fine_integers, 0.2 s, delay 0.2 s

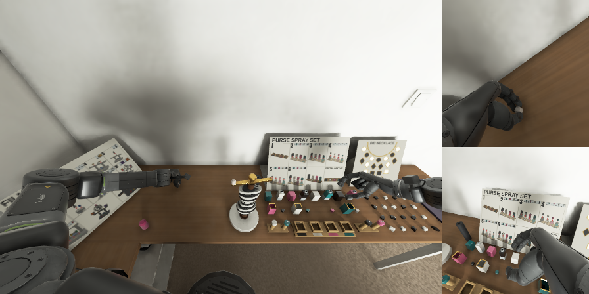R 530 -385 964, -14 56 -82, 97 24 0, 41, tips 14 19 124, 24 75 125, 6 74 125, -10 41 66, -22 40 59. L 473 381 794, 0 0 -100, -94 -34 0, 7, tips 15 -35 124, 24 -58 125, 6 -56 125, -10 -41 57, -21 -41 52. Base. Head 15 42. Camera 73 22 1495, 72 20 -66, 26 -97 0
53036,-38543,96358,-16162,-20552,-5073,4058,1425,1905,12386,2351,7479,12490,642,7448,12506,-969,4053,6575,-2168,3952,5923,47349,38080,79361,25696,-18039,-19,714,1525,-3501,12441,2395,-5799,12546,633,-5632,12512,-971,-4148,5710,-2139,-4068,5180,0,0,0,2640,7243

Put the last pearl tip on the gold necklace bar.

53032,-38563,96352,-16164,-20553,-5084,4085,1365,1923,12384,2348,7475,12492,636,7511,12501,-970,4058,6544,-2129,3948,5858,47429,38113,79748,25697,-18037,-26,0,1665,-5114,11884,2210,-4953,12241,550,-4937,12171,-1022,-4227,5635,-2119,-4103,5147,9,-10,-3,2662,7244
